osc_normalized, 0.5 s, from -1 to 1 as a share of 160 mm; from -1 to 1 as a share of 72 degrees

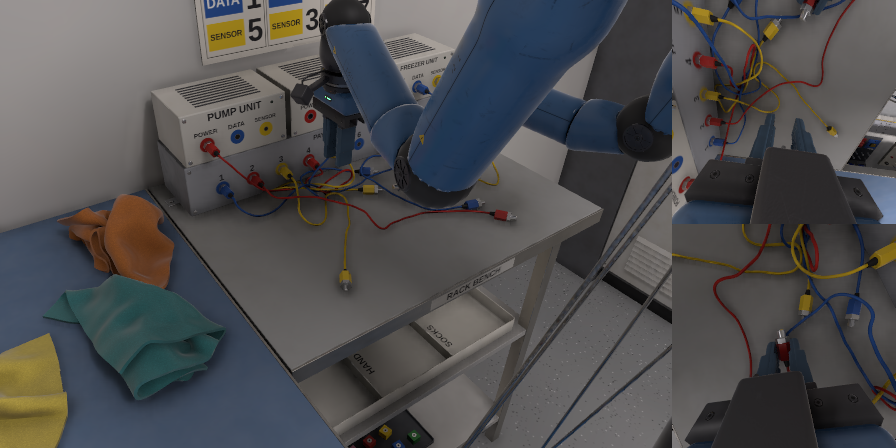R 524 -61 41, 13 43 -89, 96 -28 0, 18. L 539 102 146, 0 4 -100, -100 2 0, 26. Base. Camera -162 613 629, 65 -48 -59, -58 -82 2

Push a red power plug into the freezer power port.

[0.162, -0.325, 0.525, -0.028, 0.028, -0.552, 1.00, 0.000, 0.000, 0.000, 0.000, 0.000, 0.000, 0.45, 0.000, 0.000, 0.000]
